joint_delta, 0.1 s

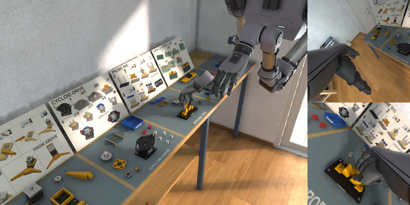R joints -30 0 96 -42 -53 85, 247 -354 60, 3 1 -100, 47 -88 1, 20, tips 15 29 125, 22 65 126, 5 64 126, -12 65 122, -32 65 109. L joints 26 -15 124 164 111 171, 510 96 453, 0 0 -100, -100 0 0, 96, tips 15 12 123, 26 -105 124, 5 -106 125, -16 -106 122, -40 -102 103. Torso joints 801. Base. Camera 1237 589 911, -52 -67 -52, -78 63 -3

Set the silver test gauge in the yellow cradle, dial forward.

R483497574524457453501t500500500i500499500m500500500r500500500l500500500 B500500500
